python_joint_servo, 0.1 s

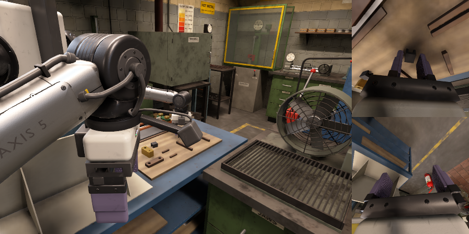R joints 38 72 -25 135 89 -110 54, 347 -357 299, 0 0 -100, 0 -100 0, 94. L joints 33 49 -44 93 57 -89 -62, 494 364 41, -1 0 -100, 100 -4 -1, 34. Torso joints 428. Base. Camera 411 -615 510, 5 93 -37, 100 -5 3
right.servo_j([0.655, 1.252, -0.435, 2.349, 1.557, -1.921, 0.942])
right.gripper.move(0.094)
left.servo_j([0.570, 0.860, -0.770, 1.629, 0.990, -1.551, -1.089])
left.gripper.move(0.034)
torso.move(0.428)
base.move(0.000, 0.000, 0.000)

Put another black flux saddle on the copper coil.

left.servo_j([0.564, 0.852, -0.775, 1.614, 0.980, -1.535, -1.095])
